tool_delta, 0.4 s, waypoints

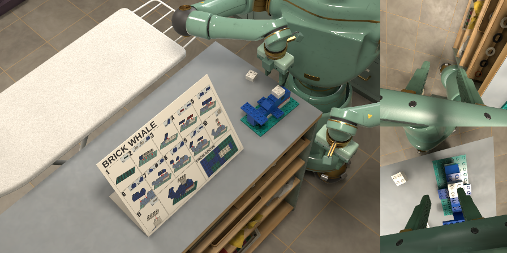R 177 1198 970, 6 100 3, 69 -2 -72, 47. L 320 1264 690, 1 100 0, -74 0 68, 48. Base. Camera 2179, -7 83 55, 100 8 0

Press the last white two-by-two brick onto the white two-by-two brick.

R525373584506529478500 L500501500500500500500
